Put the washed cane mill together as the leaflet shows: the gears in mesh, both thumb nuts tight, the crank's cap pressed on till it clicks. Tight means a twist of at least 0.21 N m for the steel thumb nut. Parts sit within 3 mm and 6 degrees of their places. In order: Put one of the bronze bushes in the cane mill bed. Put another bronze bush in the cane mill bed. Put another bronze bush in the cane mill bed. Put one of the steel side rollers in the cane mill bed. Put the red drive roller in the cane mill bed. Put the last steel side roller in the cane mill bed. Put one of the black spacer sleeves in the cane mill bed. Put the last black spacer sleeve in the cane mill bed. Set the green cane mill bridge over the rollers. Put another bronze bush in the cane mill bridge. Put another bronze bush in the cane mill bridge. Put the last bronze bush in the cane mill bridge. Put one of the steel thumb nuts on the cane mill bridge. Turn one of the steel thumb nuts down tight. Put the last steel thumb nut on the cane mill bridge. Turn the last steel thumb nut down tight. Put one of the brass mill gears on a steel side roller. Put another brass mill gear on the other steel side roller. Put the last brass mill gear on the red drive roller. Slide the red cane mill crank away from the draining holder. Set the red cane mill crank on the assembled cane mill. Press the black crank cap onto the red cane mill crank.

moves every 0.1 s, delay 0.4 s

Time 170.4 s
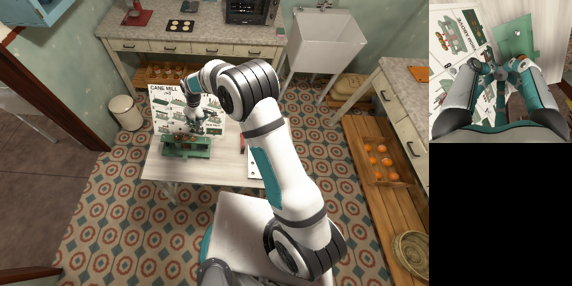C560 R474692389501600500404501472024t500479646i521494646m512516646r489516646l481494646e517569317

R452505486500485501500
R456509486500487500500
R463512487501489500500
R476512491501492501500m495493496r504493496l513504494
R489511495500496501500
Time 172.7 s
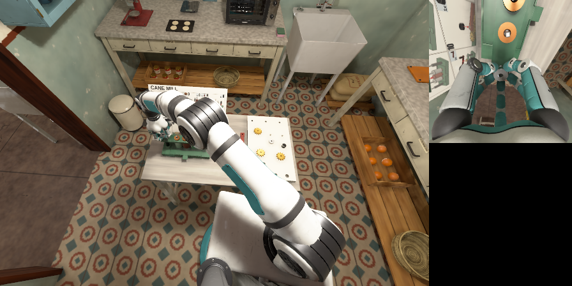C560 R435704379501600500424501435025t500479646i521494646m512517646r489516646l481495646e497591315

Rt501507497i488504494m494492496r505492496l514504493
Rt501508496i486505493m493490495r506490495l515504492
Rt501510495i485505491m492489493r507489493l517505490
R500500498500502500500t501510495
R501500499501512500500t501509495i485505492
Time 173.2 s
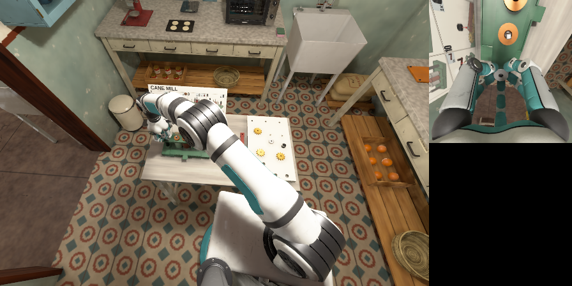C560 R435706380501600500424501435025t500480646i521494646m512517646r490516646l482495646e496593315

R501500499501524500500t501509495m492490494l517504491
R501500499500537501500
R501500499500547501500
R501500499500551500500
R501500499500551500500
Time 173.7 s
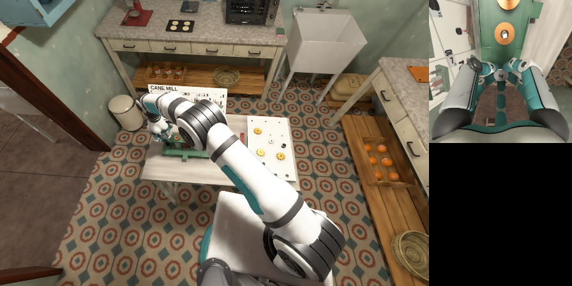C560 R435706380502600500410501457024t500480646i521494646m513516646r491516645l482495646e496593315

R501500499500551500500
R501500499500552500500t501510496i486507493r505489494
R501500499500552500500
R501500499501551500500
R501500499501551500500
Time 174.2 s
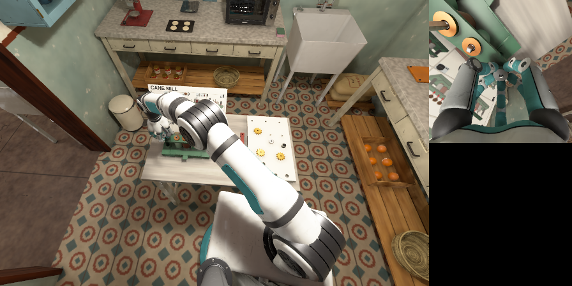C560 R436706380501600499409501540024t500479646i521494646m512516646r490516645l482495646e497593316

R501500499500551501500t501510495i485506492m492491494r506490494
R501500499500551501500
R501500499501552500500
R501500498501552500500
R501500498500551500500
